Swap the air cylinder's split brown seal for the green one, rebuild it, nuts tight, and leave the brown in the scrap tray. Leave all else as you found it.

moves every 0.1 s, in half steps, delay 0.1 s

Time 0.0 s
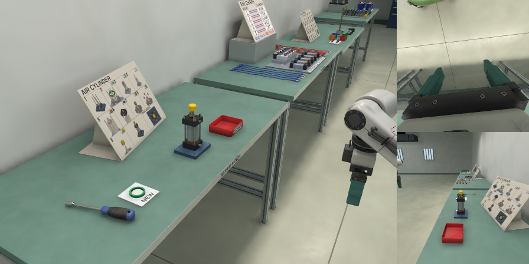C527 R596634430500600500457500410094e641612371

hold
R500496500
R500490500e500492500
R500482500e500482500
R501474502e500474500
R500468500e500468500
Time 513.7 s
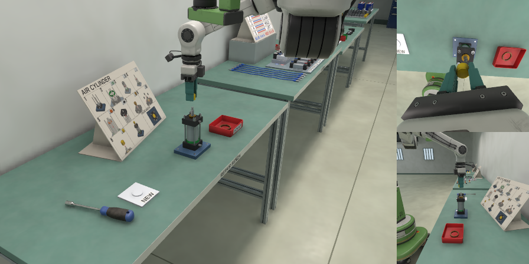C527 R489615547500600500526500597028e562522526

hold
R500500500
hold
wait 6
R500516500
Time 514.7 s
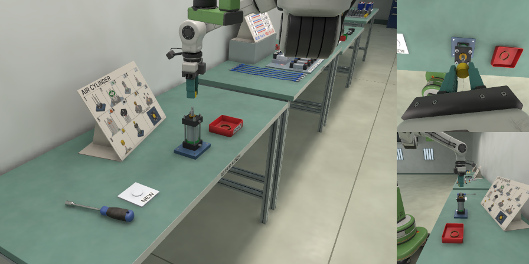C527 R490614547500600500526500596028e562522526

R501534502
R501544502
R500542500
R500534500
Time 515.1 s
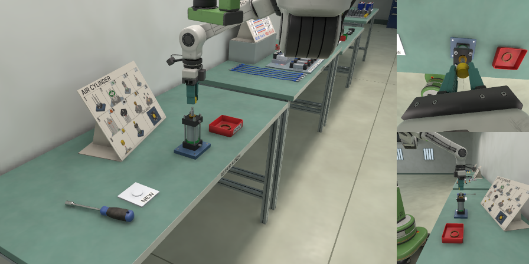C527 R490621547500600500526500596028e561526527

R500526500
R500512500
hold
hold
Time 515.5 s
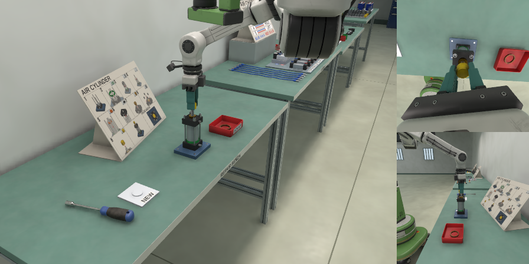C527 R490626547500600500526500597028e560529527

hold
R500506500
R500512500
R500516500
R500516500
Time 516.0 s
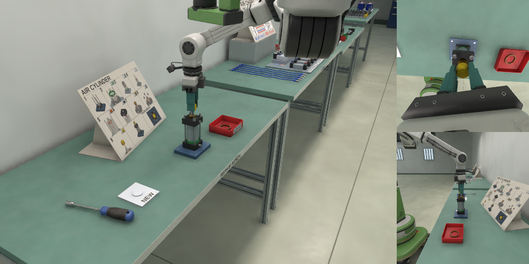C527 R489627548500600500526500596028e560530527

R502518499
R502520499
R502520499
R502518499
R502510499
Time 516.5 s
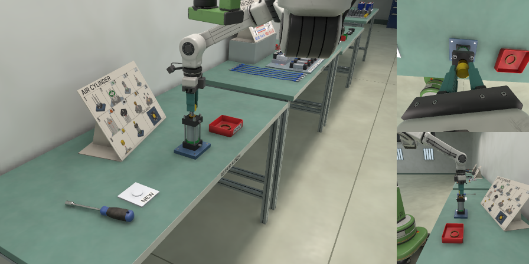C527 R489628547500600500526500596028e560531527

R502498499
R502486499
R502476499
R500478500
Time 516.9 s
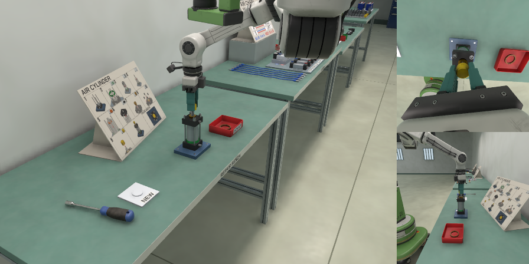C527 R490626547500600500526500597028e560529527

hold
hold
hold
R500506500
R500512500
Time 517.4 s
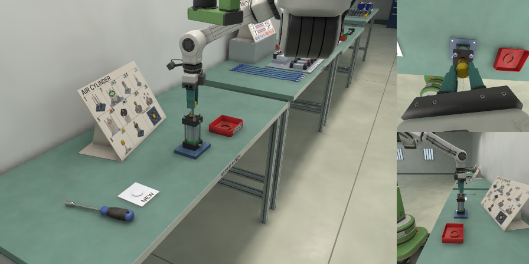C527 R490625547500600500526500597028e561528527

R500516500
R500514500
hold
hold
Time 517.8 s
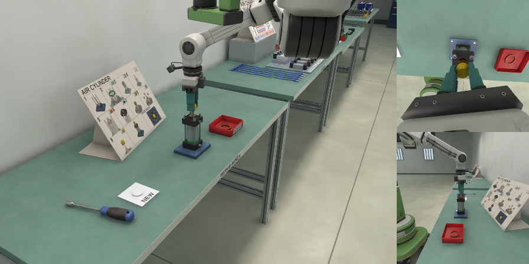C527 R490628548500600500526500596028e560531527

hold
hold
R500502500500500500515
hold
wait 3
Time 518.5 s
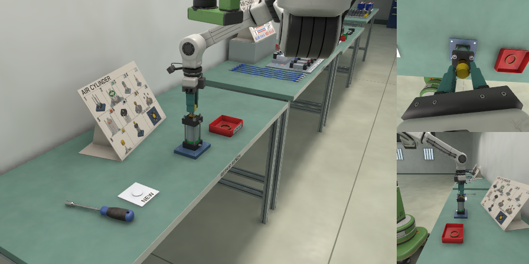C527 R490628548500600500526500596040e560531527

hold
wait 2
R501476497
R503452496
R507424487
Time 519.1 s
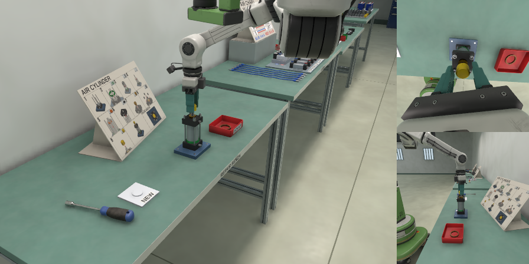C527 R490627547500600500526500596043e560530527

R515412474
R527418454
R535438438
R530460446
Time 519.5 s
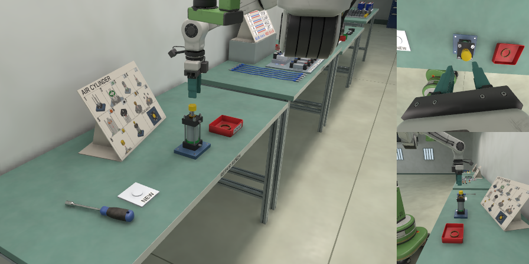C527 R493610542500600500526500596043e566517525

R520476465
R509490484
hold
hold
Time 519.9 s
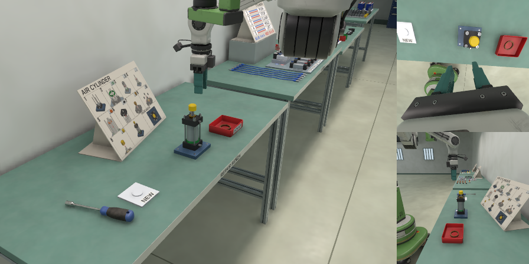C527 R497604534500600500526500596043e572511523

R500500500
hold
hold
hold
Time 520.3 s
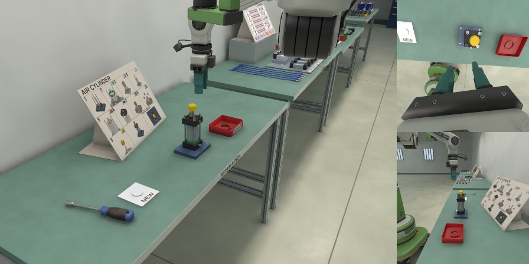C527 R497604534500600500526500596043e572511523

hold
hold
hold
hold
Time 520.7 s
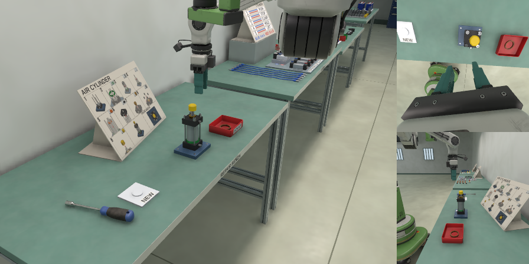C527 R497604534500600500526500596043e572511523

done
